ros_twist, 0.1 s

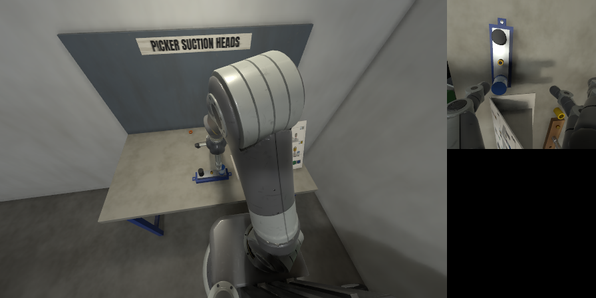R 503 126 147, 16 2 -99, 99 5 16, 122, tips 0 -76 176, 30 124 157, 0 69 178, -30 125 157. Base. Head -7 52. Camera 15 147 818, 62 -8 -78, -12 -99 0

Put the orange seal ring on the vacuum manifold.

twist: {linear: {x: 0.234, y: 0.111, z: 0.012}, angular: {x: 0.09, y: -0.23, z: -1.10}}
gripper: {position: 0.106}
thumb: {thumb_x: 0.000, thumb_y: 0.020, thumb_z: -0.003}
index: {index_x: 0.000, index_y: 0.000, index_z: 0.000}
middle: {middle_x: 0.000, middle_y: -0.037, middle_z: 0.001}
ring: {ring_x: 0.000, ring_y: 0.000, ring_z: 0.000}
cmd_vel: {linear: {x: 0.000, y: 0.000}, angular: {z: 0.00}}
head: {pan: 0.00, tilt: 0.00}
